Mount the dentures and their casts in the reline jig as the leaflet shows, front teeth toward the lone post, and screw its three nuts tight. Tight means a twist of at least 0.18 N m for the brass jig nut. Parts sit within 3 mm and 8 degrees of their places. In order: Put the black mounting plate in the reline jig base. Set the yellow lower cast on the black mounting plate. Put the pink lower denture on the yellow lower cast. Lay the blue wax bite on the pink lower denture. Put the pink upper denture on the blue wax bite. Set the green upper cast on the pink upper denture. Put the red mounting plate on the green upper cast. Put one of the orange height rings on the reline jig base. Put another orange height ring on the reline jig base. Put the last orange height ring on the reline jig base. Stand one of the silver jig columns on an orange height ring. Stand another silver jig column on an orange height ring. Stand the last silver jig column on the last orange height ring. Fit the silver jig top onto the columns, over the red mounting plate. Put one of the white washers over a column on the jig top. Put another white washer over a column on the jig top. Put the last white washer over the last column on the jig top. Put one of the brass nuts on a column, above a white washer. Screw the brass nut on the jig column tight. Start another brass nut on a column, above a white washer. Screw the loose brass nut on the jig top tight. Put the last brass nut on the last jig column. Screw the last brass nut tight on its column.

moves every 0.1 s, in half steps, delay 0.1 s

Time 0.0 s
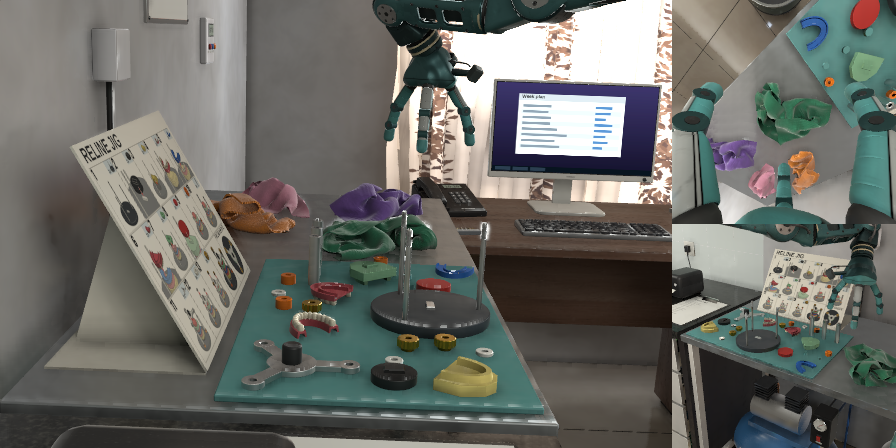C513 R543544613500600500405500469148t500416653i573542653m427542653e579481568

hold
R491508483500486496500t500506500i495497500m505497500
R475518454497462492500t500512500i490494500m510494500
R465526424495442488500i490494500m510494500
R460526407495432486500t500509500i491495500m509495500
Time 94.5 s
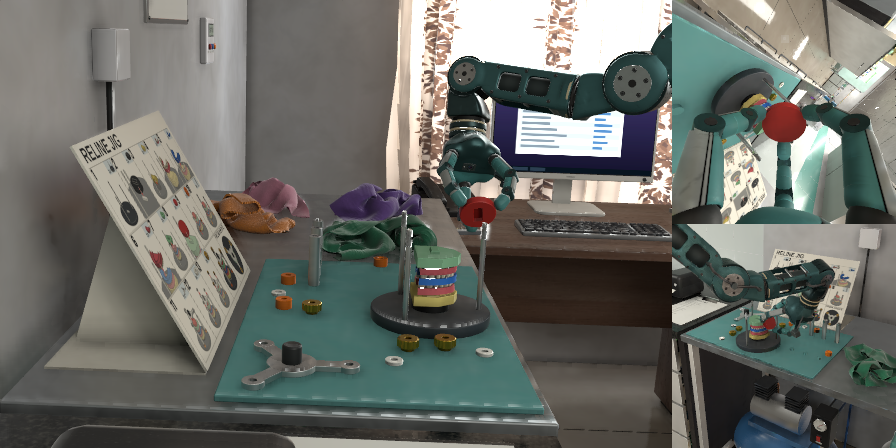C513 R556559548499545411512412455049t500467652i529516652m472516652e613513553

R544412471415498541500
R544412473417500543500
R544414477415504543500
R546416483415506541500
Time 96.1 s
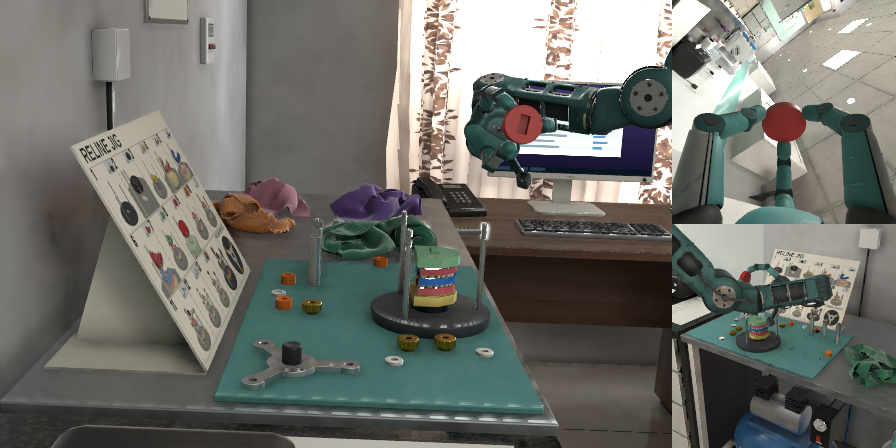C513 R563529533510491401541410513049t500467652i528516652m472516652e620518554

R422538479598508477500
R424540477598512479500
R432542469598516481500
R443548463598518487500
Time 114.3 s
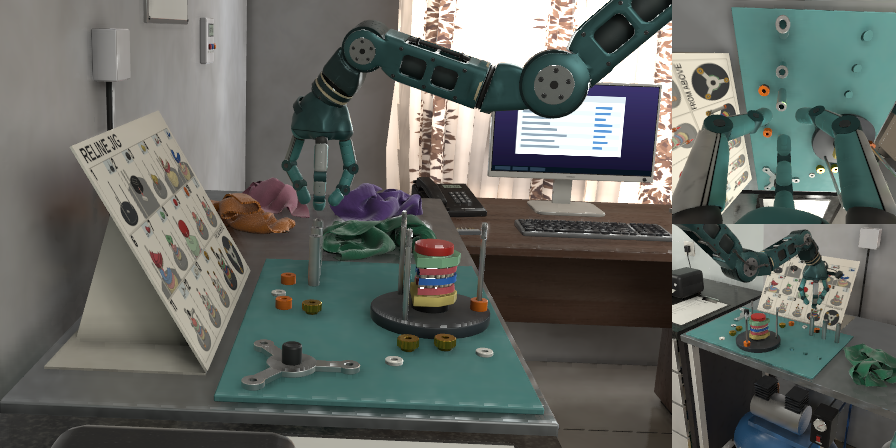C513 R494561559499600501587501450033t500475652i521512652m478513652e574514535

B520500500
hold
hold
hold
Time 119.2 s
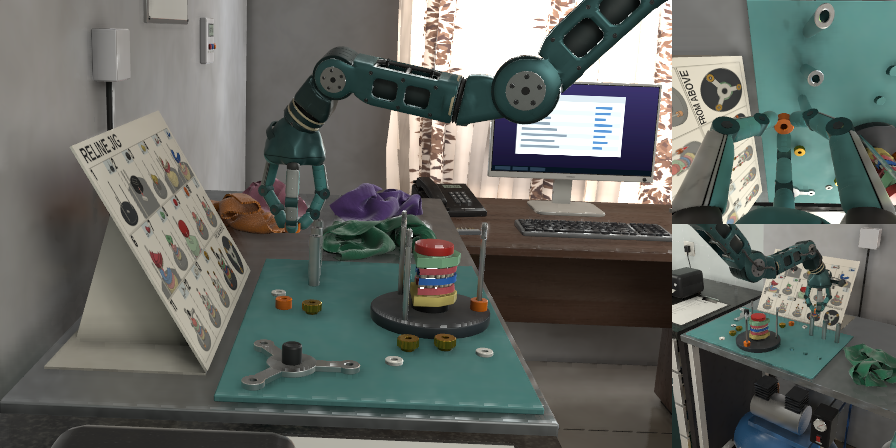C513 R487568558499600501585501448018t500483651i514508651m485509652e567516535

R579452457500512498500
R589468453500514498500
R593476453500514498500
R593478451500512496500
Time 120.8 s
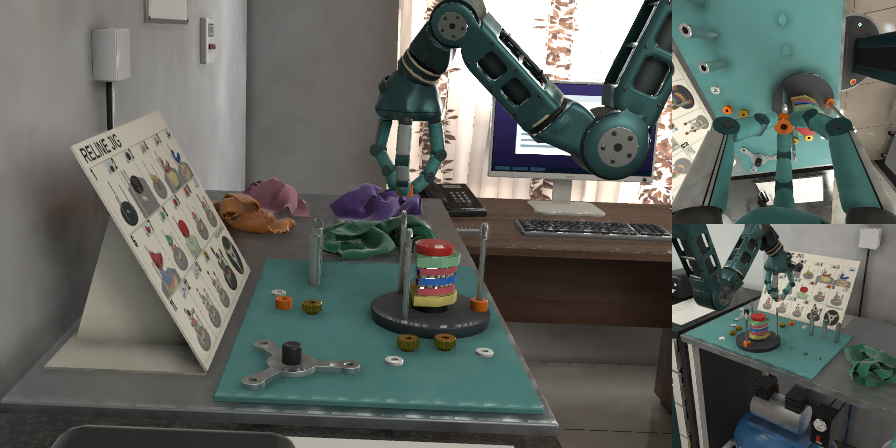C513 R527550538500600501574500433017t500483651i514508651m485509651e593532524

R500516500
R502530498
R504530498
R502522500
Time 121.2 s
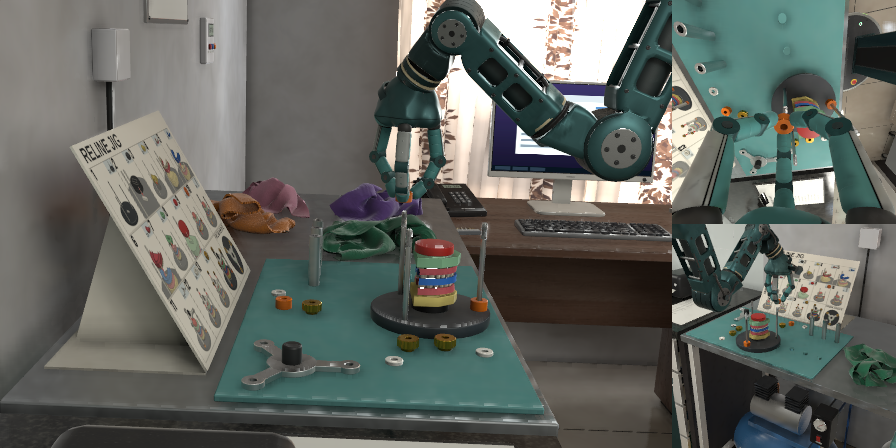C513 R527554538500600500574500433017t500483651i514508651m485509651e595533524

R500520500
R500518500
R500510500
hold
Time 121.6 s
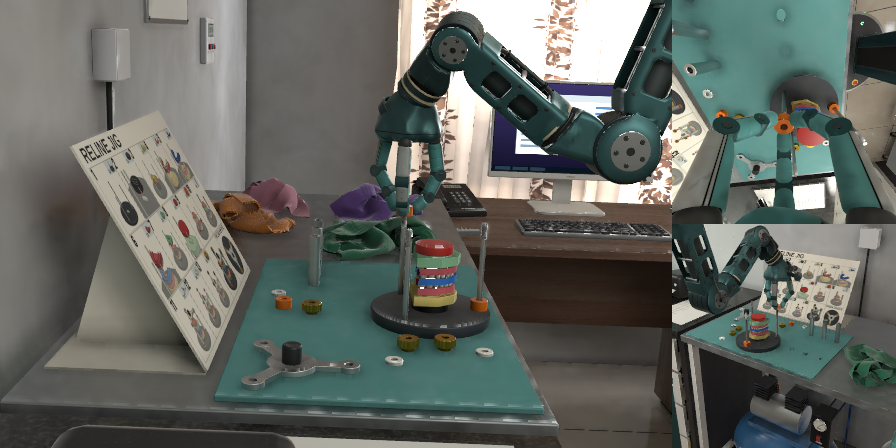C513 R527558538500600501574500433017t500483651i514508651m485509651e598533524

R500500500
hold
R500504500
R500526500
R500552498
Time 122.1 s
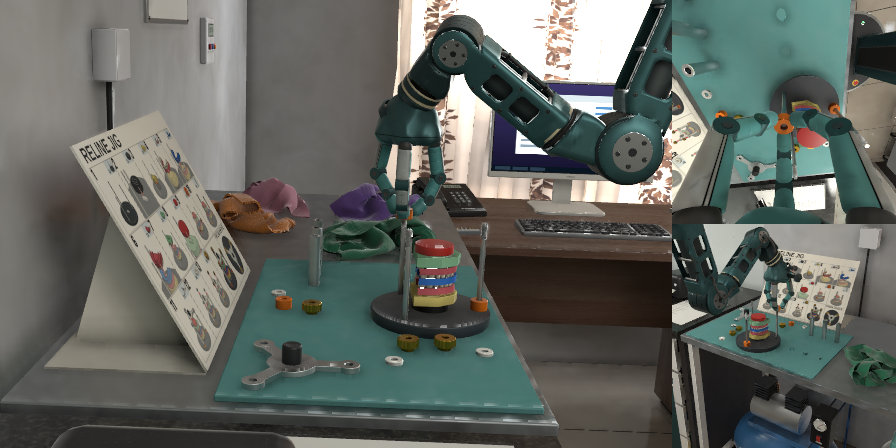C513 R527560538500600501574500433017t500483651i514508651m485509651e598533524

R500568498
R500572498
R498570498
R498562498
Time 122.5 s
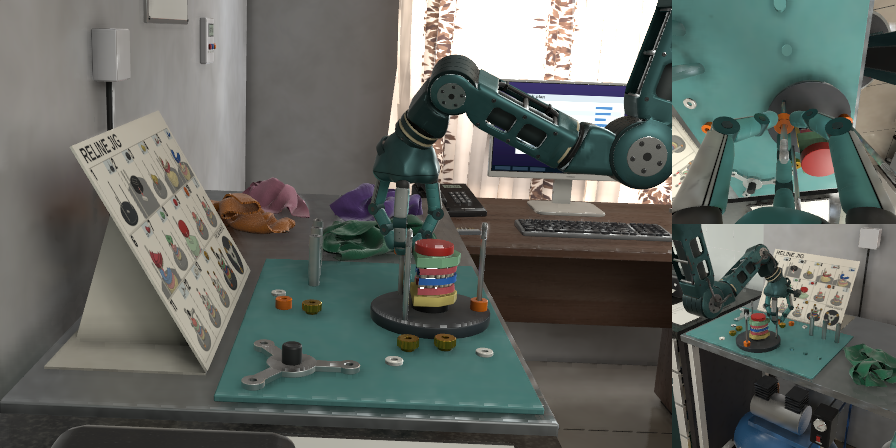C513 R527574537501600501574500433017t500483651i514508651m485509651e603535524

R498544498
R500526500
R500512500
hold
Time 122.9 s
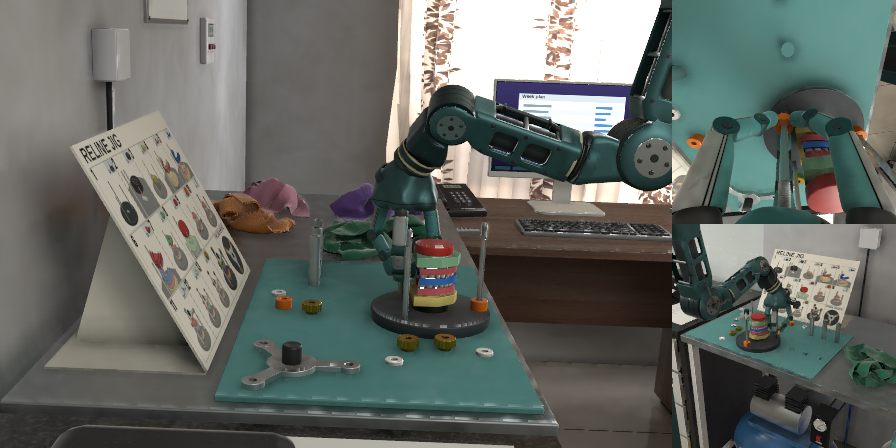C513 R527582538500600500574500433017t500483651i514508651m485509651e605535524

R498500498t500506497i490495495m511493494
Ri490495495m511493494
Rt500505498i492496497m509494496
R498500500500502500500t500502499i497499499m503498499
Rt500499500i501500500m499500500
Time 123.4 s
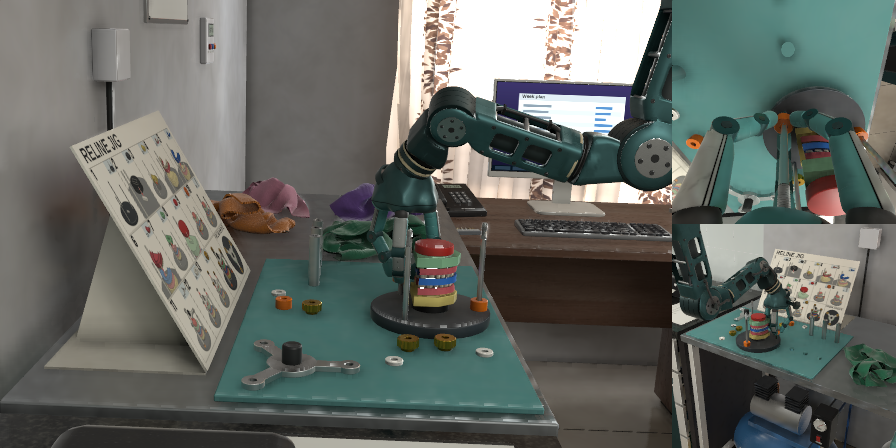C513 R527583537500600501574500433018t500482652i515508652m485509652e605535524

R498500500500502500500m499501500
Rt500498500i501501500m498501500
Rt500498500i502501500
R500496500t500496500i503502500m497502500
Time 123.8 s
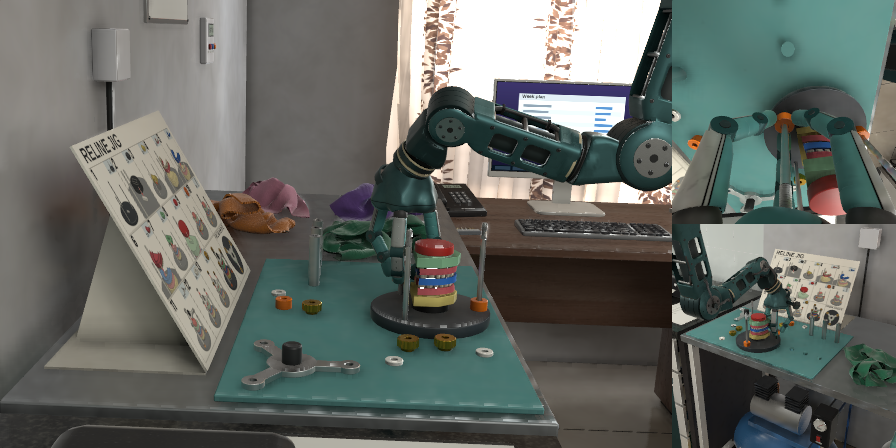C513 R527583537500600500573500432022t500481652i517510652m483510652e605535524

R502476500500506500500i503502499
R502452500500510500500t500497500i503502500
R500440498500508500500m498501500
R500436498t500498501i502501501
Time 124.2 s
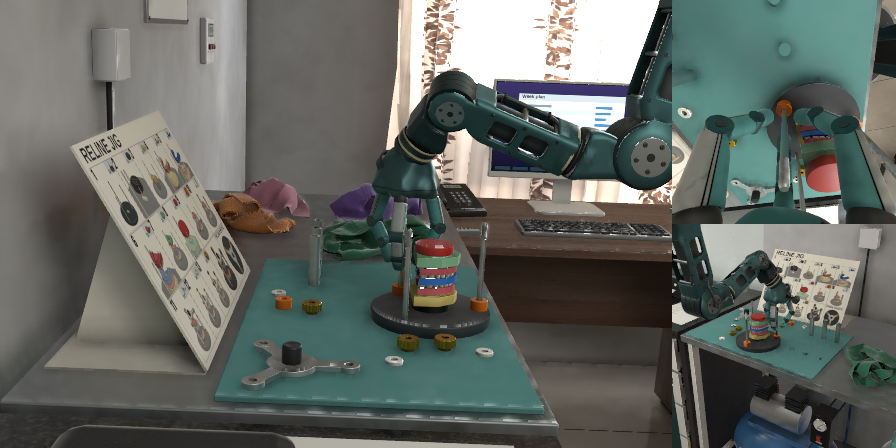C513 R527576537500600501570501429029t500477652i520511652m480511652e604535523

R500430500
R498422500m499501500
R492408500
R480408498500498498500
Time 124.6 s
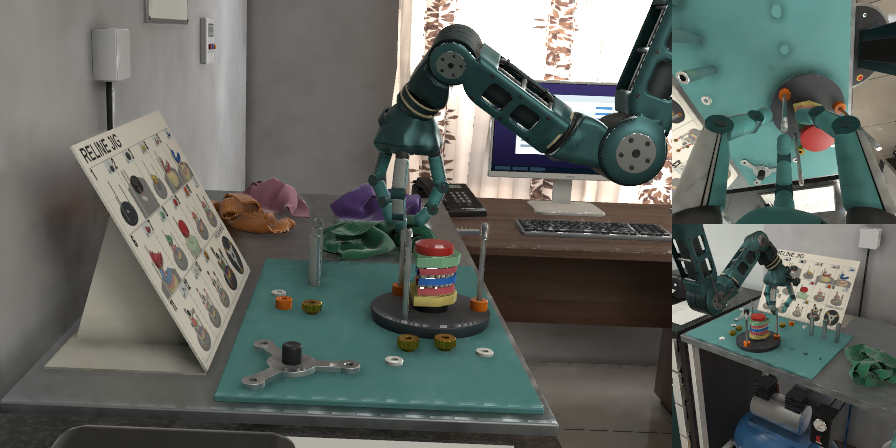C513 R527560537499600501570501428032t500475653i521512652m479512652e599534524

R448452493500492498500
R414506487500488498500
R400540483500488500500
R398548482500488500500
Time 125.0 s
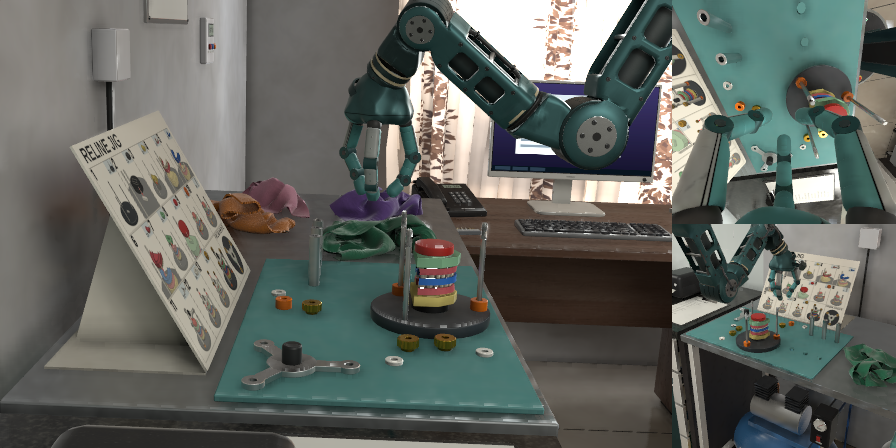C513 R514553535501600501574500433033t500475653i521512652m478512652e585529523

R400552481500488502500
R406556483500490502500
R420570487500492502500
R434584491500494504500
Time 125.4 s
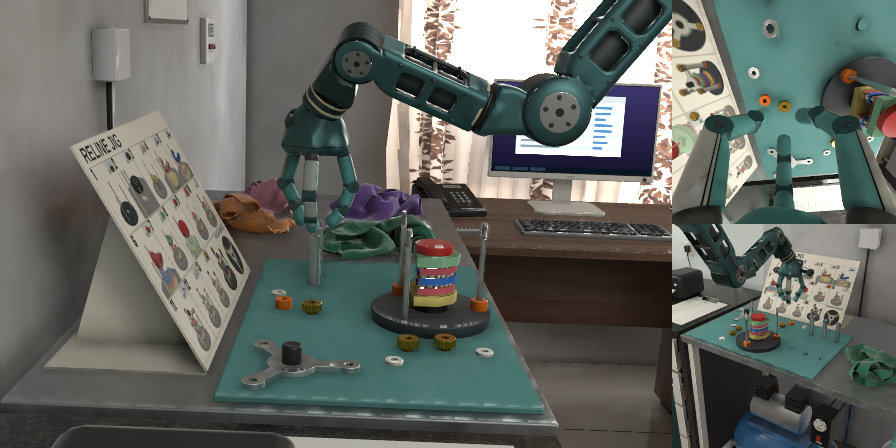C513 R493565532502600501579499439033t500475653i521512652m478512652e572521522

R456586493500494504500
R474574494
R488546496
R498518498
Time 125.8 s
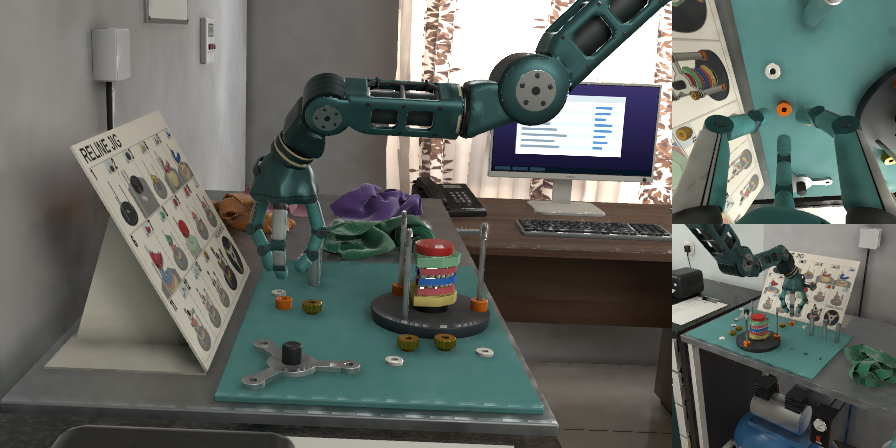C513 R484581531501600501581499442033t500475653i521512652m478512652e564515522

hold
hold
R502522498
R504542498
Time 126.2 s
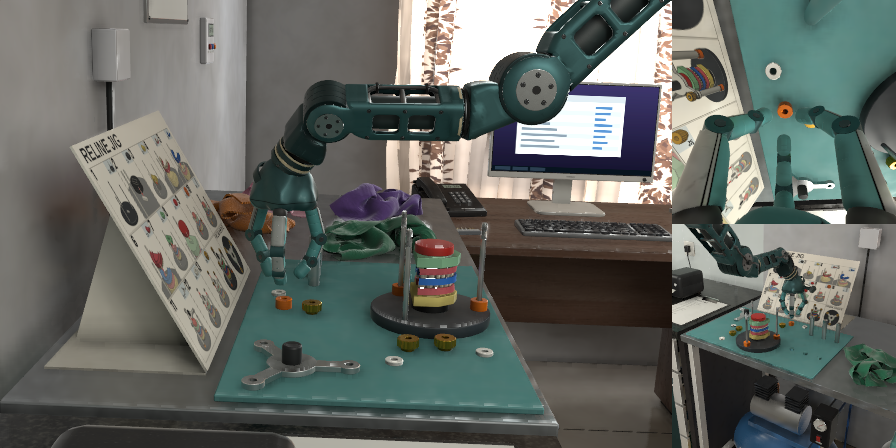C513 R484582530500600501581500442033t500475653i521512652m478512652e564514522

R502548498
R498540498
R500524500
R500508500
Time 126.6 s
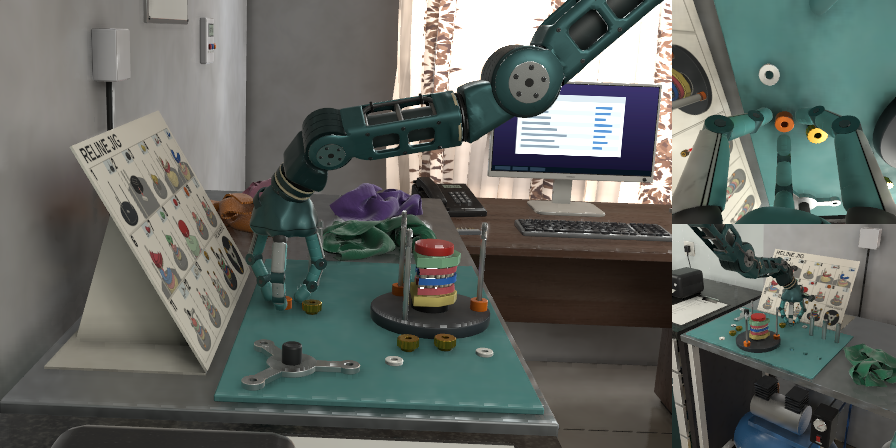C513 R485592530501600501581500442033t500475653i521512652m478512652e561512521

hold
hold
Rt500503500i498499500m502499500
R500500500498502500500t500505500i496498500m506496500
Rt500505500m508495501
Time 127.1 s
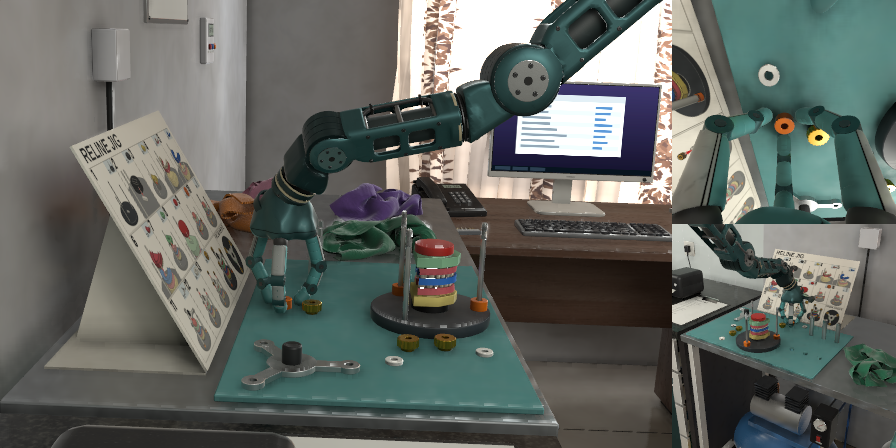C513 R484592530500600501581500442032t500476653i521512652m479512652e561512521

Rt500505500i496498500m504498500
Rt500505500i496497500m504498500
R502494500i496497500
R506466496502504500500t500503498i495497498m506497498
